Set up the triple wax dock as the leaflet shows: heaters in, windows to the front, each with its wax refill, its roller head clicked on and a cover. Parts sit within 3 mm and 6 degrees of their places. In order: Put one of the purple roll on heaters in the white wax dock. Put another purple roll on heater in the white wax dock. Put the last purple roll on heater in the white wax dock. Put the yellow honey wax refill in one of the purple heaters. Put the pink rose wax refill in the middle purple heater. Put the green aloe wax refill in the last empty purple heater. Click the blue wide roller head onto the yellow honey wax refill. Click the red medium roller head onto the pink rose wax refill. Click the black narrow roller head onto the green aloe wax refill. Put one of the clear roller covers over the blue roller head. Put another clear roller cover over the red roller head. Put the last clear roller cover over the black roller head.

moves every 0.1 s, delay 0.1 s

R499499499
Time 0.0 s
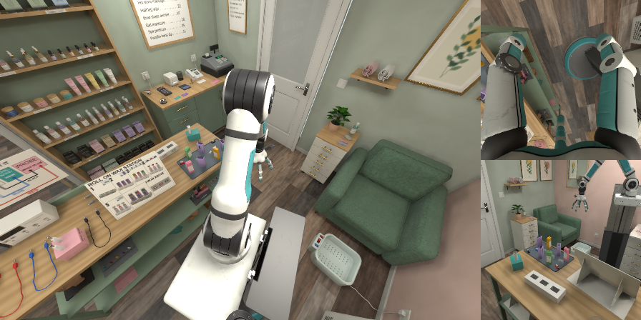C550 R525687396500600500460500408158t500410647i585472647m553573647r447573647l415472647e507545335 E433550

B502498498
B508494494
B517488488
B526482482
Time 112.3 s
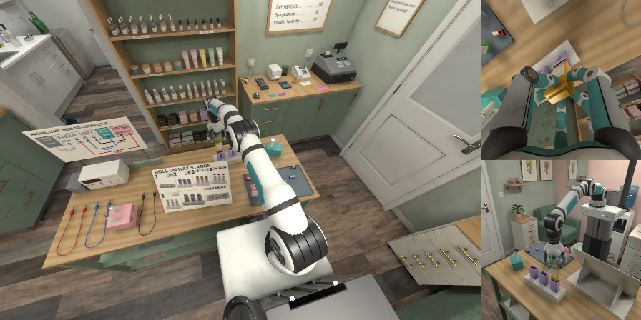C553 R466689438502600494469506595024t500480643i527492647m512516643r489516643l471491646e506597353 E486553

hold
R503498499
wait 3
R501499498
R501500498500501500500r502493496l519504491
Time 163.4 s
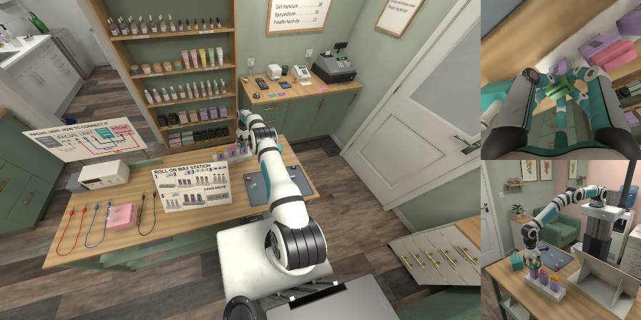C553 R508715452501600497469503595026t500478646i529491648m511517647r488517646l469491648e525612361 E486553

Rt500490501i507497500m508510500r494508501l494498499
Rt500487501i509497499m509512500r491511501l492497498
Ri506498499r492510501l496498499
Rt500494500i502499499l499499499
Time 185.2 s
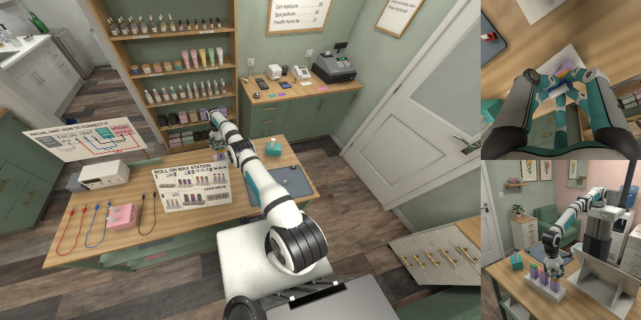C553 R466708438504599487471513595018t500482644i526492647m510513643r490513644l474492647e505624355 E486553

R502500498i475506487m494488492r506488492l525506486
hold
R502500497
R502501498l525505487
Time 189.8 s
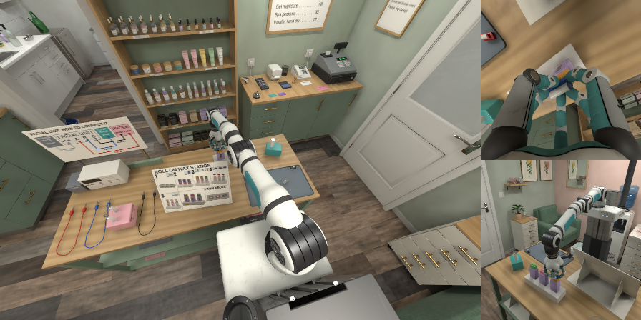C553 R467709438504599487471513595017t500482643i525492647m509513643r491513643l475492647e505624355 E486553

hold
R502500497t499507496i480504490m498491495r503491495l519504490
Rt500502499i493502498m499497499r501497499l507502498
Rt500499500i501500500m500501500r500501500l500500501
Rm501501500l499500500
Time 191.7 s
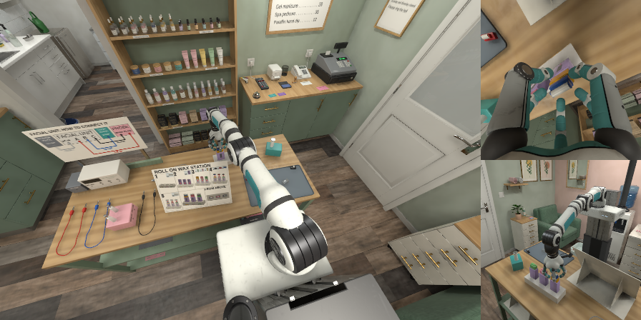C553 R467706438504599488471512595052t500467647i533489646m520528647r479528646l467489646e505618355 E486553

R502479497507500503500
R502484498507500502500
R502489498506500502500
hold
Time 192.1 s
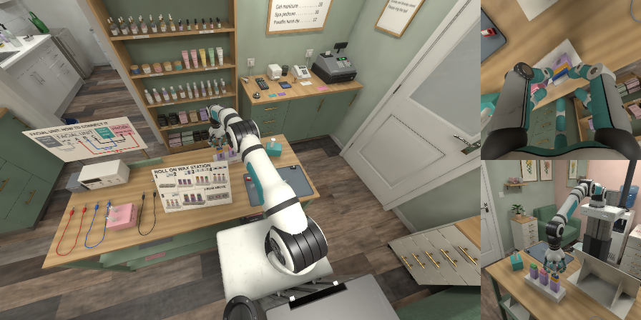C553 R467698438501600498470502595052t500467647i532489646m520528647r480528646l467489646e506597353 E486553

R502497499
R502499499500500500500
hold
R502499498
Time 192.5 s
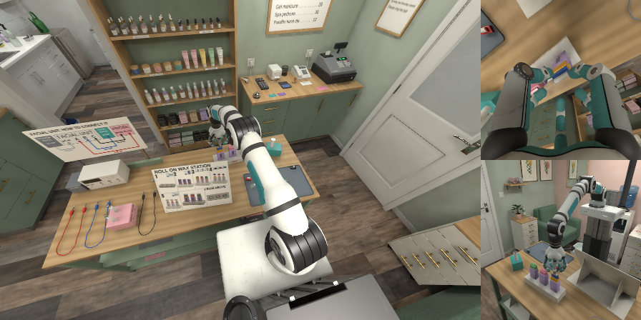C553 R467697438500600501470499595052t500467647i532489646m520528647r480528646l467489646e506593352 E486553

R507498496500501500500
R514498493500503500500
R524497487500505500500
R532498482500506500500
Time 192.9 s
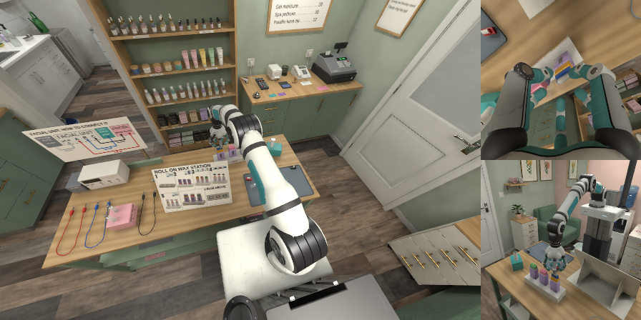C553 R470697436500600501472499596052t500467647i532489646m520528647r480528646l467489646e508590351 E486553

R535501480500507500500
R536505479500507500500
R537510480500506500500
R537514482500506500500
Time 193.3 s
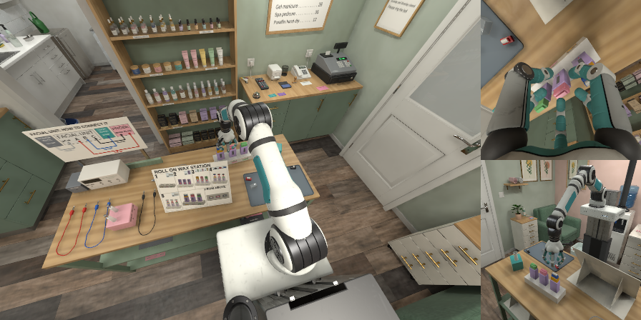C553 R483698428500600501482499598052t500467647i532489646m520528647r480528646l467489646e514578348 E486553

R537517482500507500500
R536518482500507500500t500499500
R534520481500506500500
R531522479500506500500
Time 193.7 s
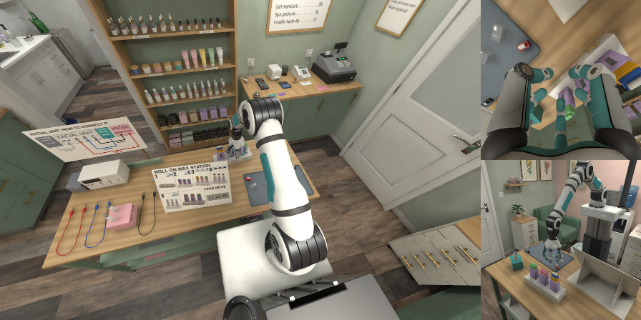C553 R499705421500600501492499600052t500466647i532489646m520528647r480528646l467489646e520573348 E486553

R527525476500507500500
R523527475500507500500
R519529474500507500500
R516530473499507500500
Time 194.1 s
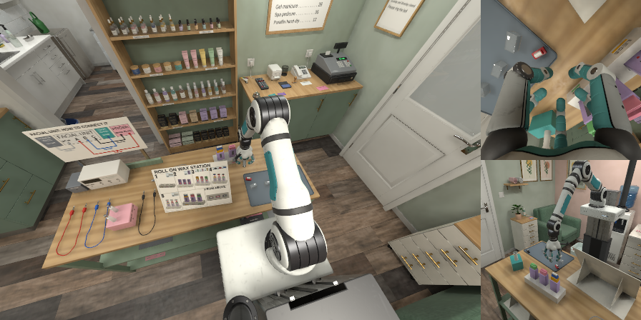C553 R510716411500600502502498600053t500466647i532489646m520528647r480528646l467489646e525573349 E486553

R514530474500507500500
R512528478500506500500
R508523483500504500500
R505516490500503500500
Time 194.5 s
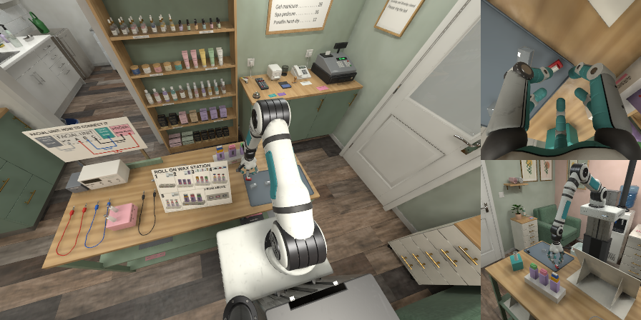C553 R516729401500600501512499599053t500466647i532489646m520528647r480528646l467489646e526578352 E486553

R502508495
hold
hold
R501499499
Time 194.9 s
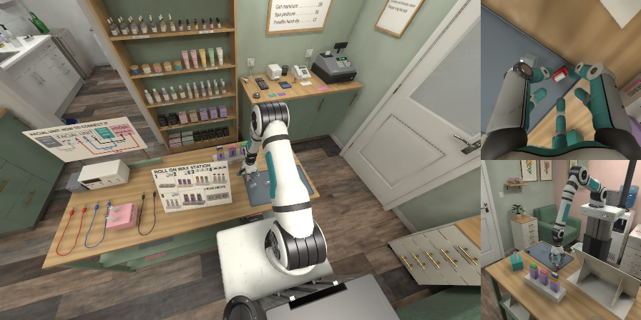C553 R517734398500600501514499599053t500466647i532489646m520528647r480528646l467489646e526580353 E486553

hold
R501499499
hold
R500499500
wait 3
R501500499
R501502500
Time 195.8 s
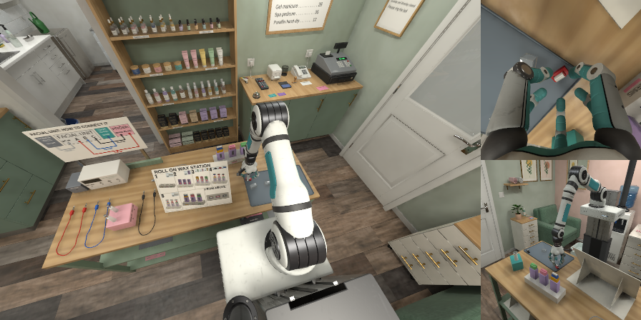C553 R517734399500600501514499599053t500466647i532489646m520528647r480528646l467489646e526580353 E486553

R501504500
R501505500
R501505500
R502505500
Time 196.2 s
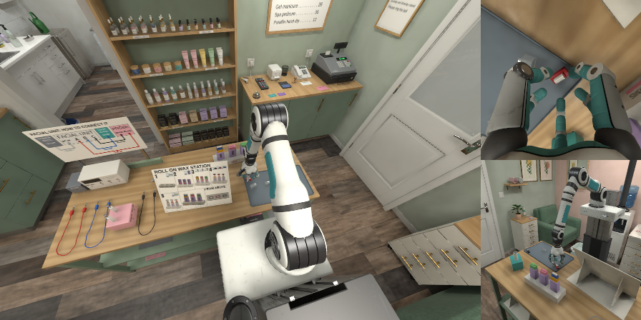C553 R517736399500600501514499599053t500466647i532489646m520528647r480528646l467489646e526582354 E486553

R502505499
R501505499
R501504499
R501504500
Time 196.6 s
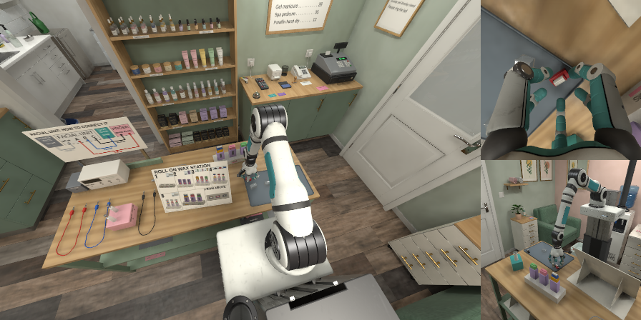C553 R517739399500600501514499599053t500466647i532489646m520528647r480528646l467489646e526584355 E486553

R502504500
R501505499
R501505499
R501505499
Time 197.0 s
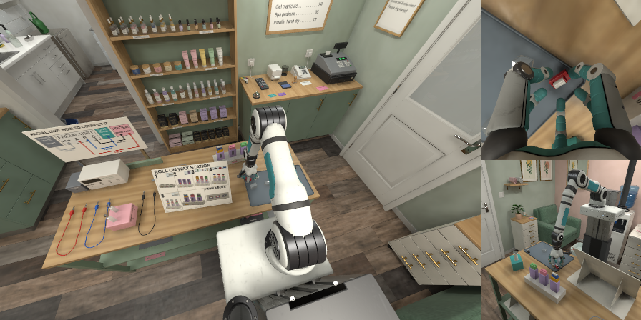C553 R517741399500600501514499599053t500466647i532489646m520528647r480528646l467489646e526586355 E486553

R501505500
R501504500
R501504499
R502503499
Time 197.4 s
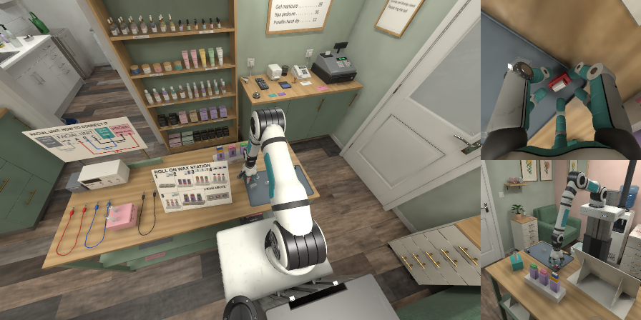C553 R518743399500600501514499599053t500466647i532489646m520528647r480528646l467489646e526588356 E486553

R502503499
R503501500
R504500500
R500499499
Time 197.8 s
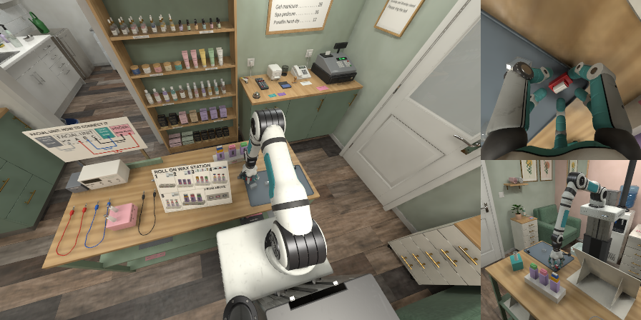C553 R518744399500600501514499599053t500466647i532489646m520528647r480528646l467489646e526589357 E486553

hold
hold
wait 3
R501500499
R502501500
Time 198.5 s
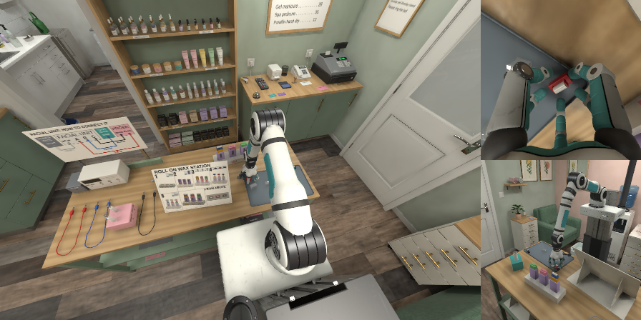C553 R518744399500600501514499599053t500466647i532490646m520528647r480528646l467489646e526589357 E486553

hold
R501499499i501500501
R500500499
hold
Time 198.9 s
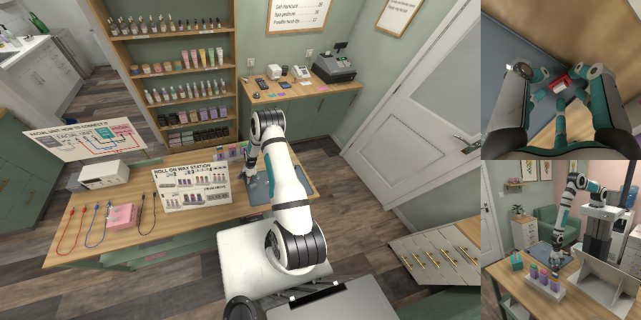C553 R518744399500600501514499599053t500466647i532489646m520528647r480528646l467489646e526589357 E486553

R501500499
hold
Ri502501501
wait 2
Ri502500501
R502500500i503500501
R503500500
R504500500
R505500500
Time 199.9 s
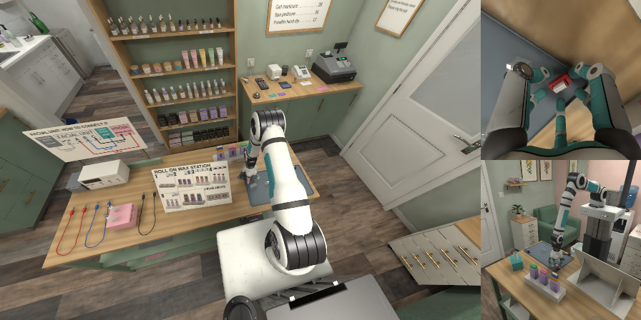C553 R518744399499600501514499599053t500466647i533489647m520528647r480528646l467489646e526589357 E486553

R505500501
R505500501i500502500
R505499500i498501499
R506498500i498500499
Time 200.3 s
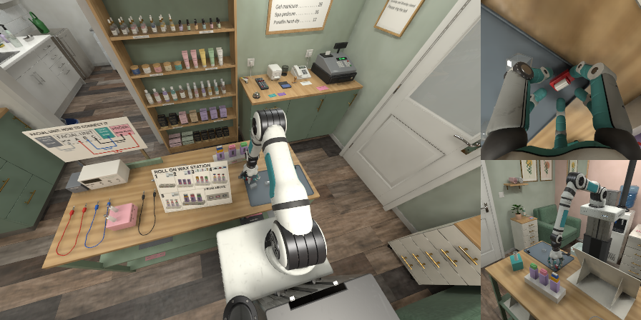C553 R520745400500600501514499599053t500466647i535489647m520528647r480528646l467489646e527589357 E486553

R505499500
R505499500
R504499499
R504499499
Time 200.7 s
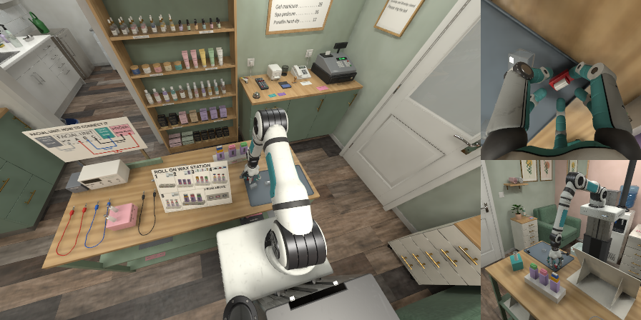C553 R522744400500600501514499599053t500466647i533489646m520528647r480528646l467489646e529589357 E486553

R503499500
hold
hold
R500499498
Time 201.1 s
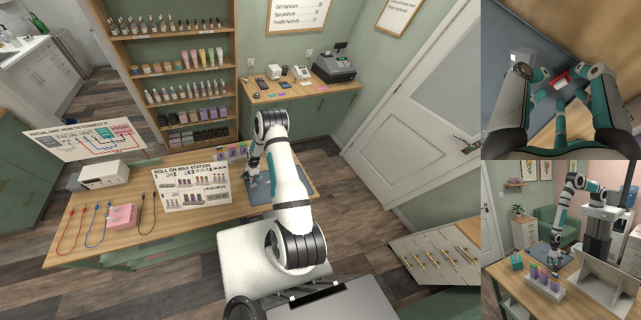C553 R523744400500600501514499599053t500466647i533489646m520528647r480528646l467489646e529589357 E486553

R498500498
R498501499
R499502499
R500502499
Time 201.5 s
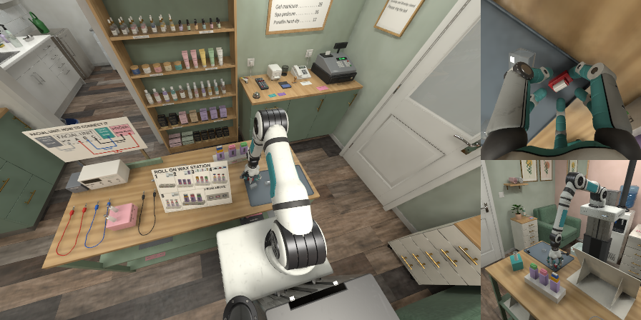C553 R522745400500600501514499599053t500466647i533489646m520528647r480528646l467489646e529589357 E486553

R500503499
R500503499
hold
R500500499
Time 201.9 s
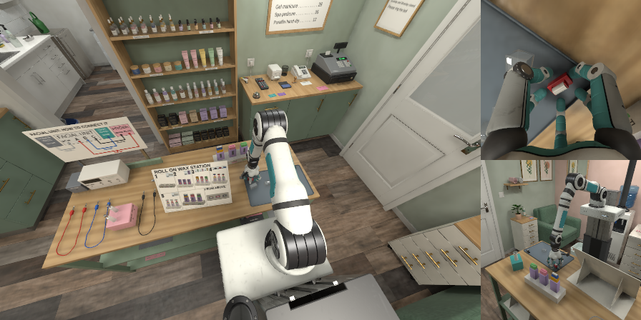C553 R522746400500600501514499599053t500466647i533489646m520528647r480528646l467489646e528591358 E486553

hold
R501500499
hold
R501500499
Rt500501500m499499500
R500500498
R500499498t500504499i495502498m496495498r503496498l505502499
R499499498t500507498i490503497m494491496r506492497l509503497
R499499498r506492497
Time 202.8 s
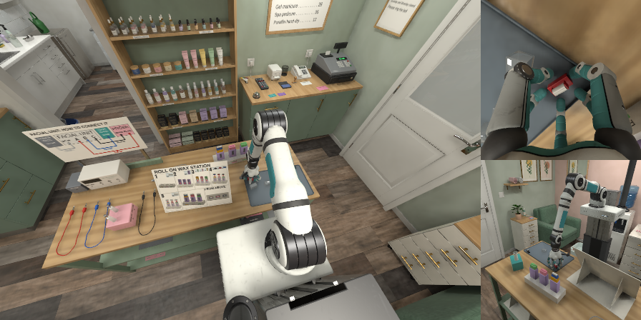C553 R521746400500600501514499599050t500467646i533490646m519527646r480527646l468489646e528591358 E486553

Rt500505498i493502498m496494498l506502498
Rt500503499i495501499r503496499l505502499
Ri495501499
Rm499499500
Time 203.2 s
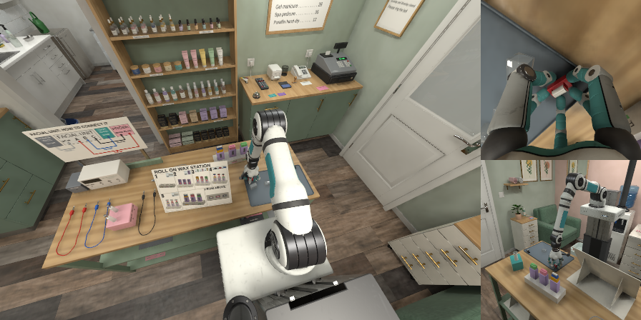C553 R521746399500600501514499599033t500474644i527492644m513518643r486520643l473492645e528591357 E486553

Rt500501500
Ri495501498l505500498
Rt500496503i503498502m503504504r497505504l497498502
Rt500499503m501502504r499502504
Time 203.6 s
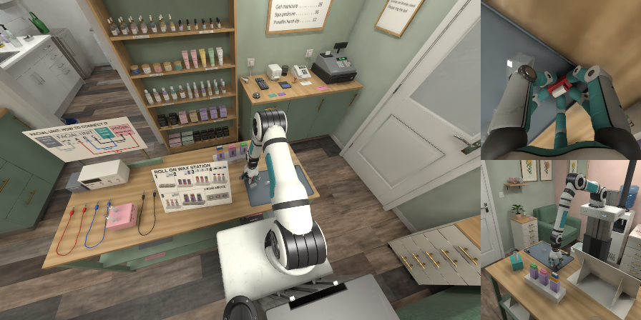C553 R521746399500600501514499599030t500475644i526492645m513518643r487518643l473493645e528591357 E486553

Rt500503502m499498503r501498503
Rt500509500m495493500r505493500
Rt500511500m497495500r506491500
Rt500505500m496495500r503495500
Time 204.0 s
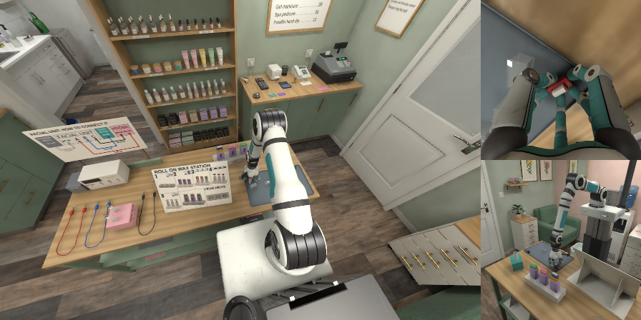C553 R521746399500600501514499599026t500479647i529490647m512516647r488517647l470491647e528591357 E486553

Rt500505500m497496500r503496500
Rt500502498i495502498m497496497r502497497l505501498
Rt500506496i490503496m495493494r505493494l510503496
Rt500506496i490503496m495493494r505493494l510503496
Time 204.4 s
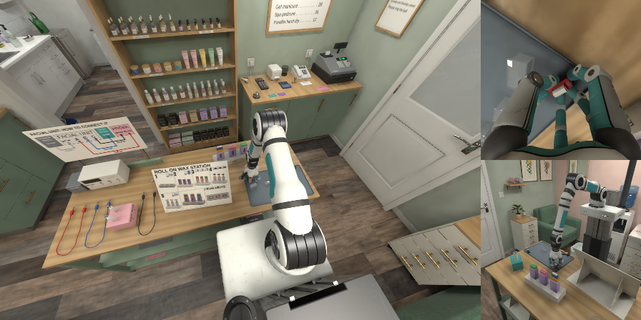C553 R521746399500600501514499599019t500482647i528491646m510514647r490514647l472491646e528590357 E486553

Ri493502497m496494496r504494496l507502497
Rm497495498
Rm498495498r503495498
hold
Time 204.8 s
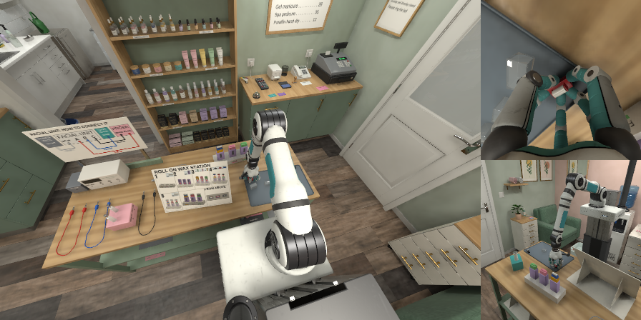C553 R521746399500600501514499599017t500482646i526492646m509513646r491513645l473492645e528591357 E486553

hold
hold
R501492500t500510495i489503495m495491494r505491494l511502496
R501485500t500511494i487503494m494490493r506489493l513503495
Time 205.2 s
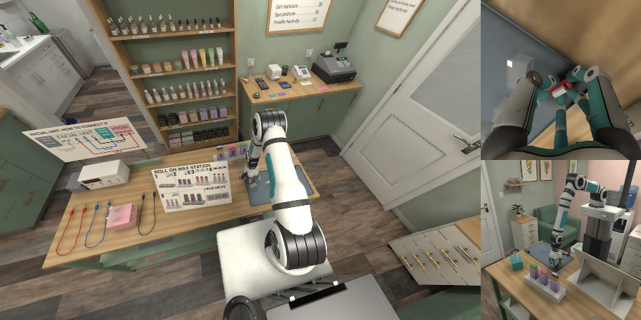C553 R521746399500600501514499599017t500482646i526492646m509513646r491513646l473492645e528591357 E486553

R500476501500499500500m494489493
R498470503500498500500i487503495m495490494
R495466508500496500500r505490494
R492466511499495500500
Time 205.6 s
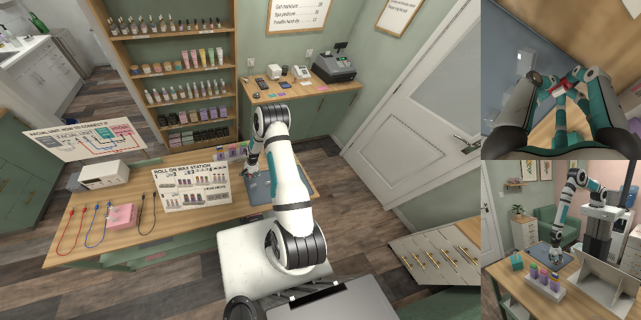C553 R520735401500600501512499599016t500482646i526492645m509512645r491512645l474492646e528583355 E486553

R489467515499493500500
R486469519500491500500
R485471521500491500500
R485472520499491499500
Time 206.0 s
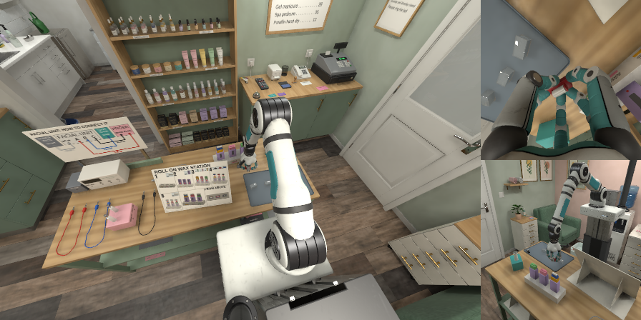C553 R515722408500600501501499600016t500482646i526492646m509512645r491512645l474492646e527576351 E486553

R486471520499490499500
R486469521500490500500t500511494i487502494m496490495r504490495l513502494
R485469521500491500500
R484471521499491500500
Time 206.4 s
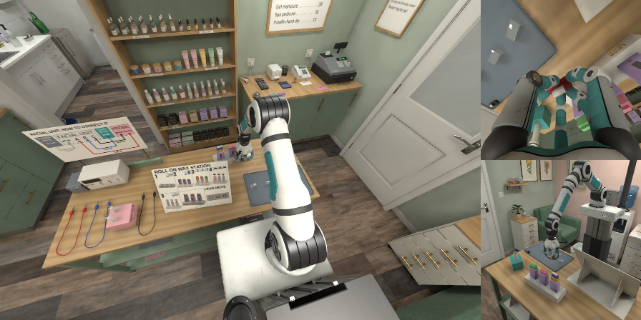C553 R508709417501600500486500599016t500482646i526492646m509512645r491512645l474492646e524573349 E486553

R484474522499491500500
R484478523500492500500
R483484525500494500500
R481489526500496500500
